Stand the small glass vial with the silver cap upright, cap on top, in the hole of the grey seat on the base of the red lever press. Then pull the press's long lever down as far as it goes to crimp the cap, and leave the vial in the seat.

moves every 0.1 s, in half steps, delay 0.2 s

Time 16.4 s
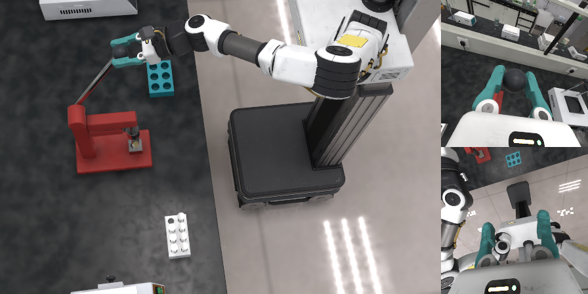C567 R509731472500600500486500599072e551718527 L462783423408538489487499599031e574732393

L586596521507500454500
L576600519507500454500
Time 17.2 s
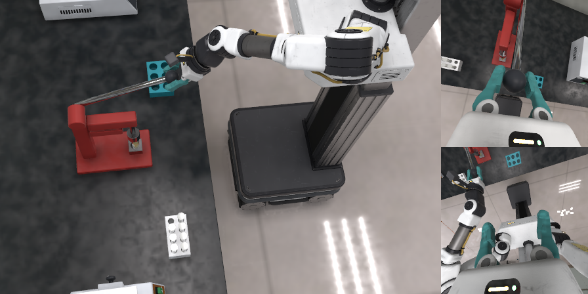C567 R509731472500600500486500599072e551718527 L489818427441580493486499599031e573730397

L518554510504500480500
L514542510504500484500
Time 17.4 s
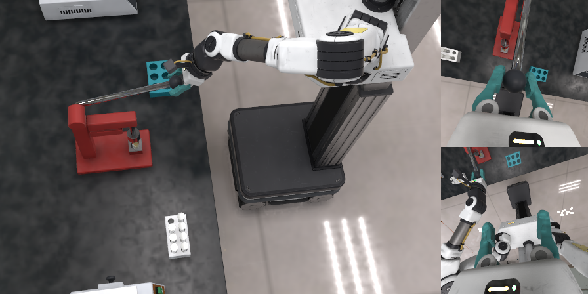C567 R509731472500600500486500599072e551718527 L491825427449586494486499599031e569732396

L512534510502500486500
L508518508
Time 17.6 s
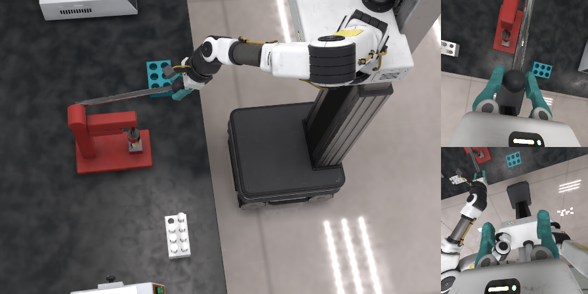C567 R509731472500600500486500599072e551718527 L492830427454589495486499599031e567735396

L508516508
hold
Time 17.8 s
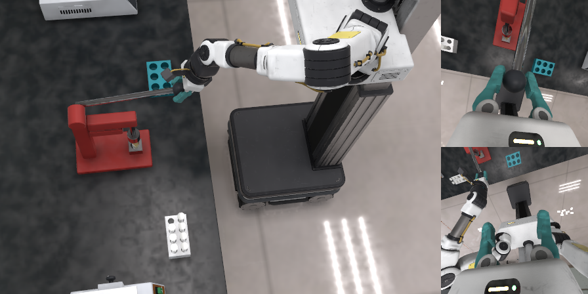C567 R509731472500600500486500599072e551718527 L493831427457590495486499599031e566735396

hold
L502490506500500506500
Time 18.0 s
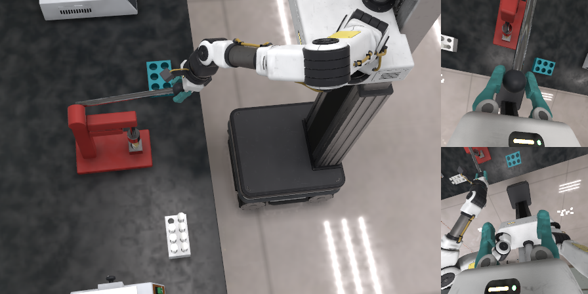C567 R509731472500600500486500599072e551718527 L493831427457590495486499599031e566735396

L496462506498500516500
L484424504496500530500
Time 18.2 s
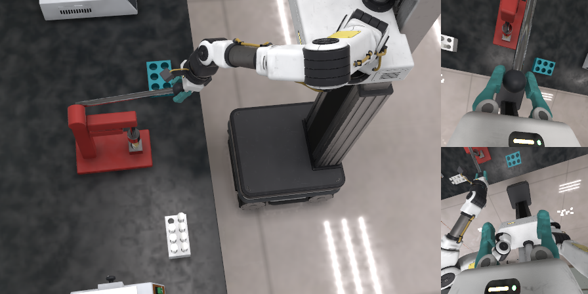C567 R509731472500600500486500599072e551718527 L493831427456590495486499599031e567735396

L470398502496500538500
L458388499493502542500
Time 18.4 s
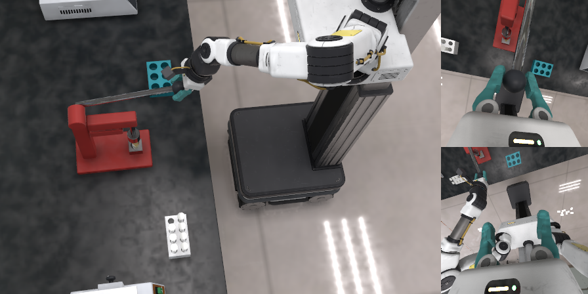C567 R508731472500600500486500599072e551718527 L491824427449586494486499599031e570731397

L446386497493502544500e536478504
L436390497491502546500
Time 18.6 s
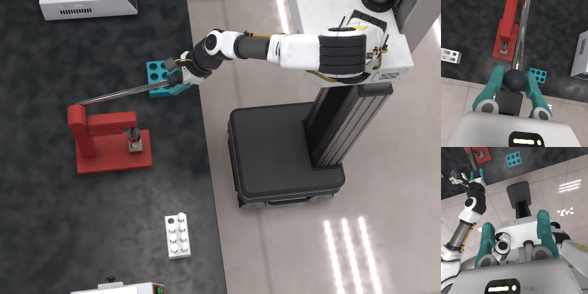C567 R509731472500600500486500599072e551718527 L487814427438578493486498599031e575727399

L428394495491500546500
L418400493493500546500
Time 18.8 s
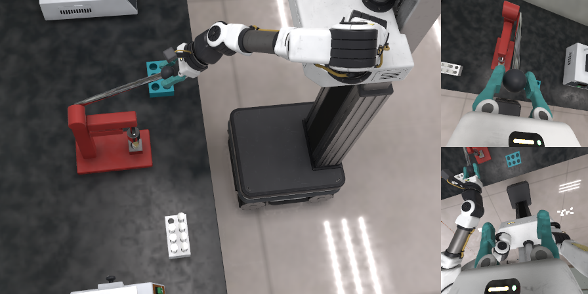C567 R509731472500600500486500599072e551718527 L482803426428569491486498599031e578725399

L412406493493502546500
L406414491493502546500
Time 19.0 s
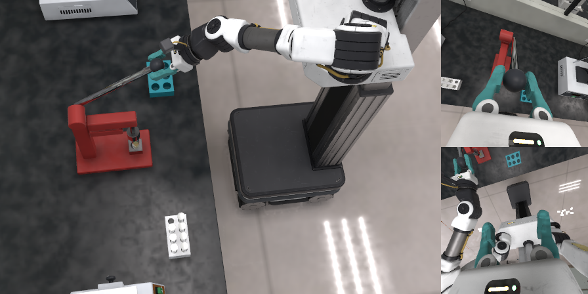C567 R509731472500600500486500599072e551718526 L474794425419557490486499599031e577726398

L400420491493502546500
L396430491493500546500
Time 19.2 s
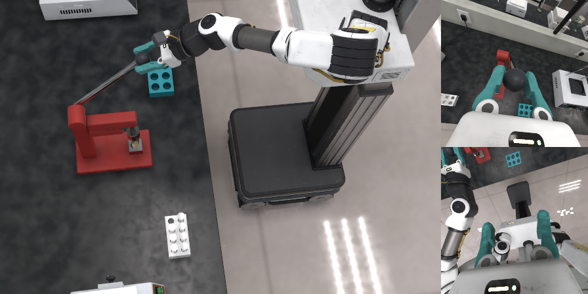C567 R509731472500600500486500599072e551718526 L465785423411545489487499599031e575730396

L396440491493500546500
L402452493493500544500
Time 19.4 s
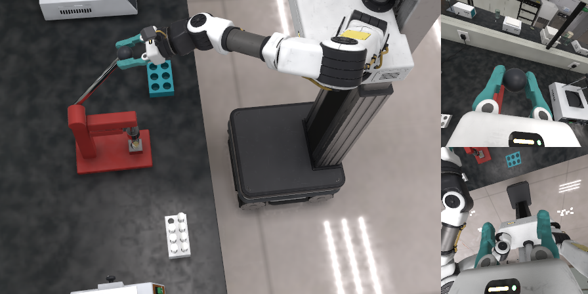C567 R509731472500600500486500599072e551718526 L455778422406531488487499599031e569735393

L410462495493500540500
L424472497496500532500
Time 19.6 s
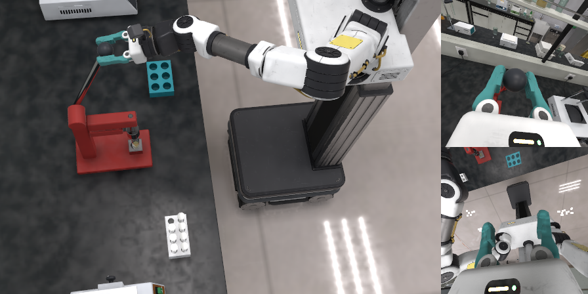C567 R508731472500600500486500599072e551718527 L445774420402517488487499599031e563743392

L442480499496500526529
L470488504
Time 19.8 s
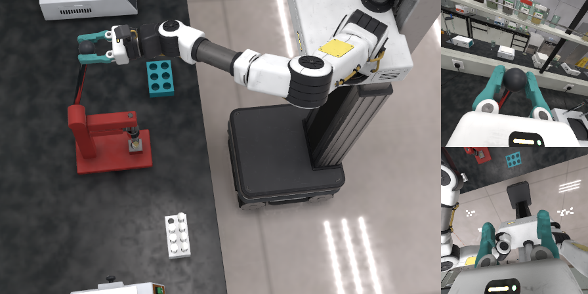C567 R508731472500600500486500599072e551718527 L436771419401506488488499599031e557750393

L492492506
hold
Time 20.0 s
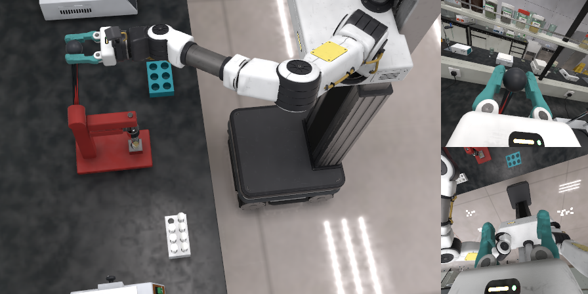C567 R508731472500600500486500599072e551718527 L432770418401500488488499599031e555754393

hold
hold
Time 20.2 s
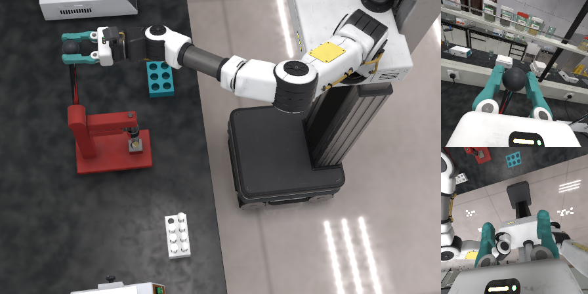C567 R509731472500600500486500599072e551718527 L432770419401500488488500599055e554754393

L500500500
hold
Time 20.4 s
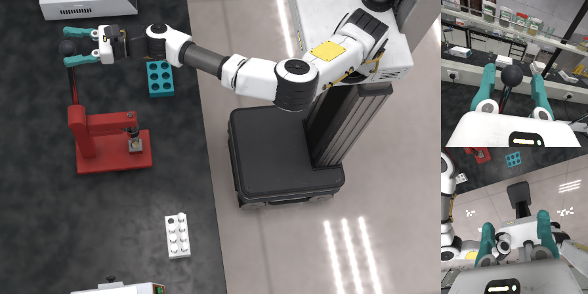C567 R509731473500600500486500599072e551718527 L432770420401500488488500599060e554754394

hold
hold
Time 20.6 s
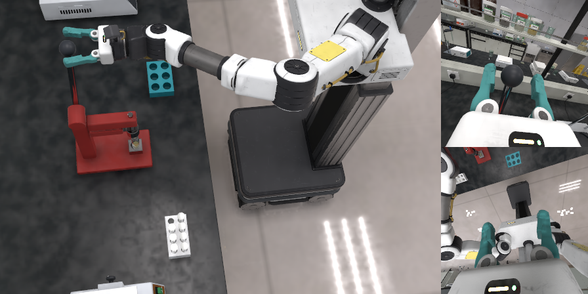C567 R509731472500600500486500599072e551718527 L432770419401500488488500599060e554754394

hold
hold
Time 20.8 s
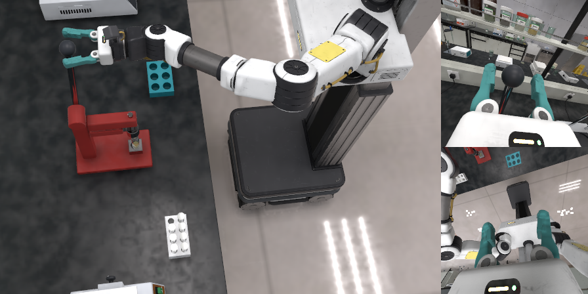C567 R509731472500600500486500599072e551718527 L432770419401500487487500599060e554754394

hold
L530498504
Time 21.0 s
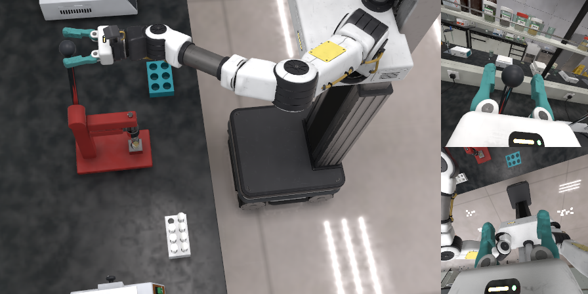C567 R509731472500600500486500599072e551718527 L432770419401500487487500599060e554754394

L562498509
L594498511
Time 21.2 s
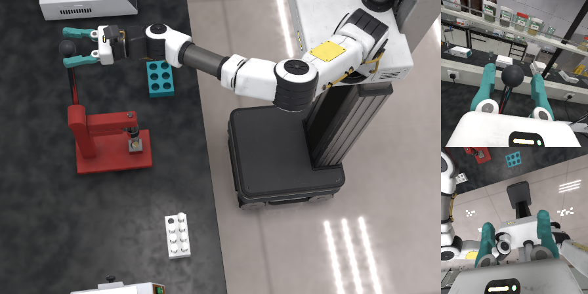C567 R508731472500600500486500599072e551718527 L433770419401500488488500599060e555754393

L606496513
L598498515
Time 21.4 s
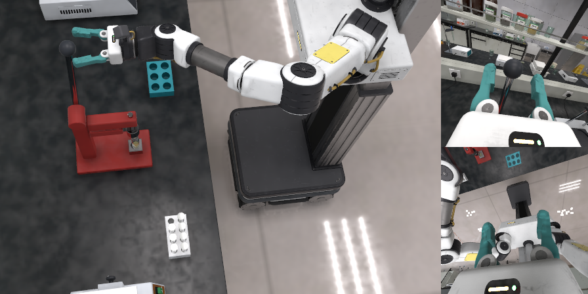C567 R508731472500600500486500599072e551718527 L442770420401500488488500599060e561751389

L574498513
L542500509
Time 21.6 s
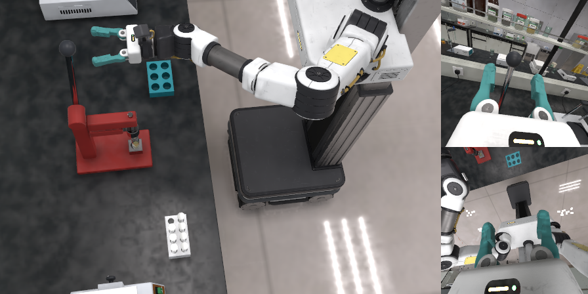C567 R509731472500600500486500599072e551718527 L452770421401500488488500599060e567749386

hold
hold
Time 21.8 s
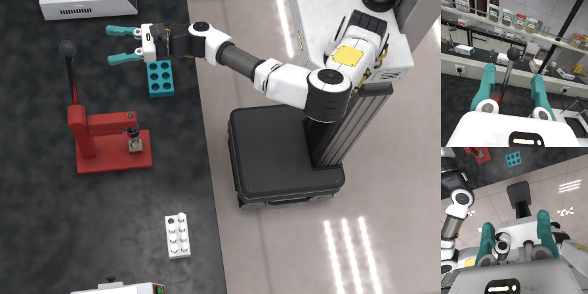C567 R509731472500600500486500599072e551718527 L457770422401500488488500599060e570748385

hold
hold
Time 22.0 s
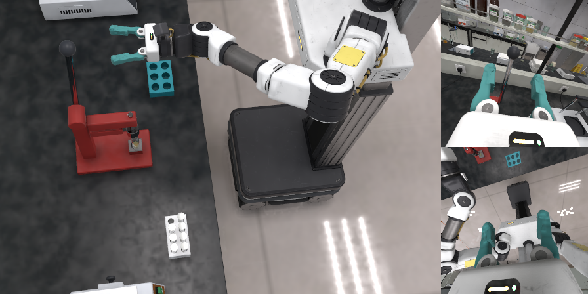C567 R508731472500600500486500599072e551718527 L457770422401500488488500599060e570748385

hold
hold
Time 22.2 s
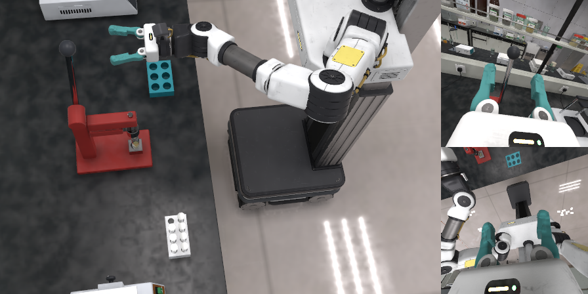C567 R508731472500600500486500599072e551718527 L457770422401500488488500599060e570748385

L504496504
hold
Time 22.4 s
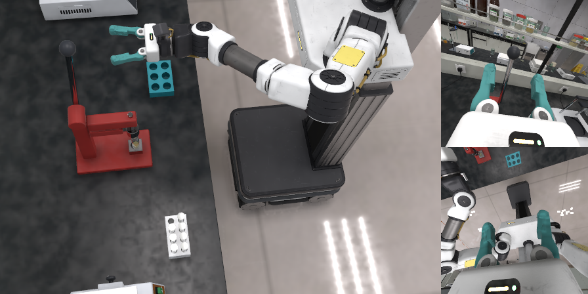C567 R509731472500600500486500599072e551718527 L457770422401500488488500599060e570748385

L504498502
hold
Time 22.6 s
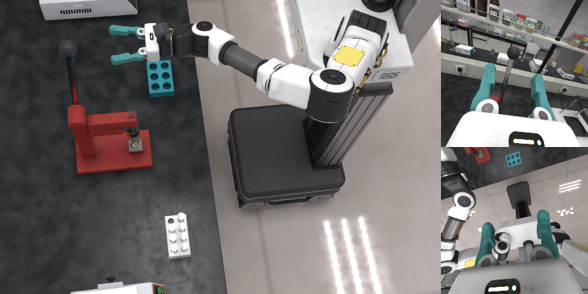C567 R509731472500600500486500599072e551718527 L457770422401500488488500599060e570747385

hold
hold
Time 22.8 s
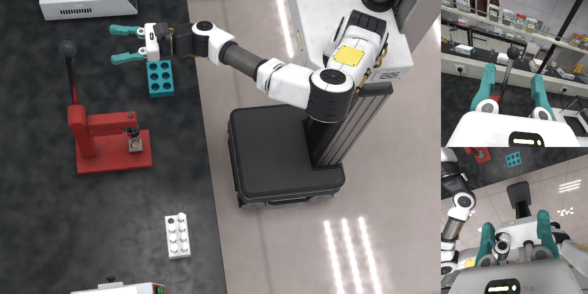C567 R509731472500600500486500599072e551718527 L457770422401500487487500599060e570748385

hold
hold
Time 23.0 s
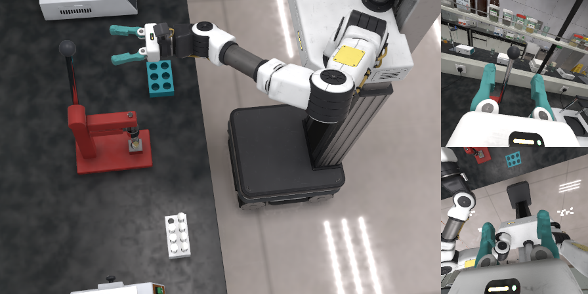C567 R509731472500600500486500599072e551718527 L457770422401500488488500599060e570748385

hold
hold
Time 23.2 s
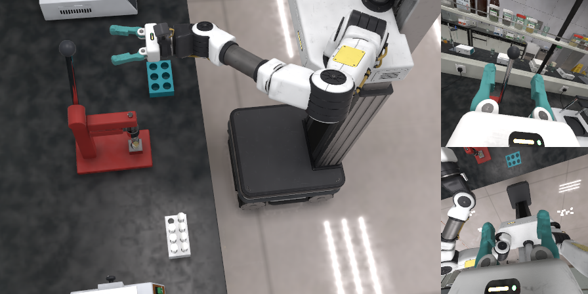C567 R509731472500600500486500599072e551718527 L457770422401500488488500599060e570748385

hold
hold
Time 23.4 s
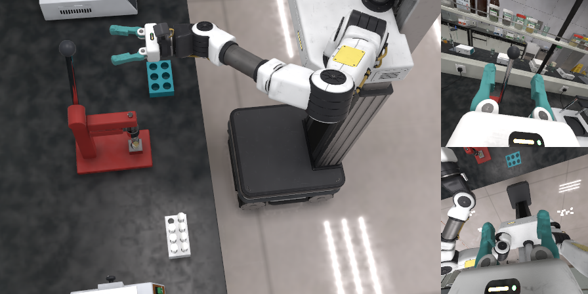C567 R509731472500600500486500599072e551718527 L457770422401500488488500599060e570748385

hold
hold
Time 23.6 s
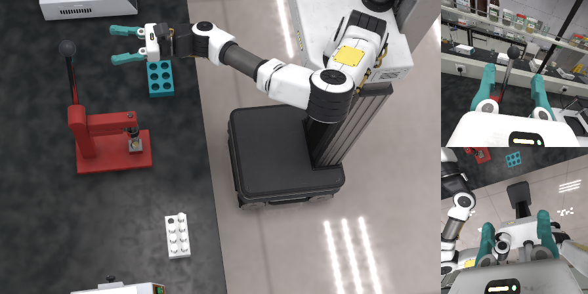C567 R509731472500600500486500599072e551718527 L457770422401500488488500599060e570748385

done
